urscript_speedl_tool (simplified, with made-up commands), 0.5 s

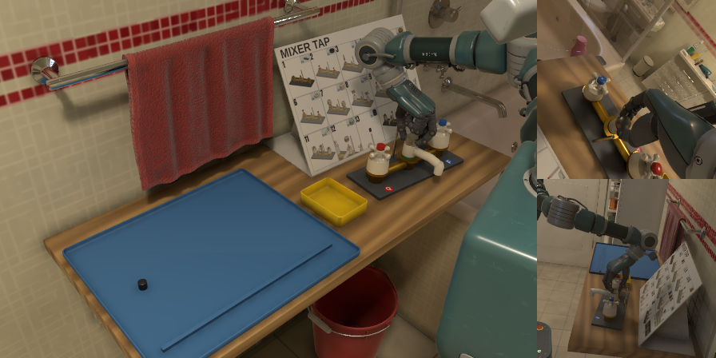R 331 605 1038, 0 100 0, 89 0 -46, 20, tips 16 30 125, 24 64 126, 6 65 125, -10 43 56, -22 42 51. Base. Camera 698, 0 57 82, 100 -1 0

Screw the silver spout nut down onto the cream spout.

speedl(in_tool([0.000, 0.000, 0.000, 0.00, 0.00, 0.11]), a=5)
rq_move(196)
set_thumb([-0.002, -0.029, 0.007])
set_index([0.002, 0.013, 0.004])
set_middle([0.000, 0.016, 0.005])
set_ring([0.000, 0.000, 0.000])
set_little([0.000, 0.000, 0.000])
set_base([0.000, 0.000, 0.000])
